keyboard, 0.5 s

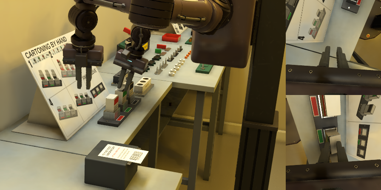R -41 512 1603, -24 97 8, -93 -26 26, 15. L -152 427 1334, 1 98 17, 100 0 -5, 15. Base. Camera 612, 2 32 95, 100 -6 0

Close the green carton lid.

R> d7 f5 s2
